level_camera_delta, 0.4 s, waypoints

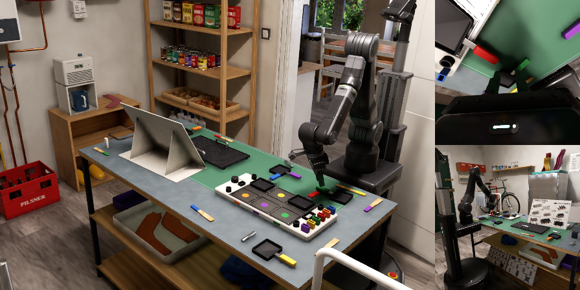R 418 792 1452, 29 95 10, -5 -9 100, 32. Base. Camera 875, 0 40 92, 100 -1 0

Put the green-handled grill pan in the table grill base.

R530514537493570508508
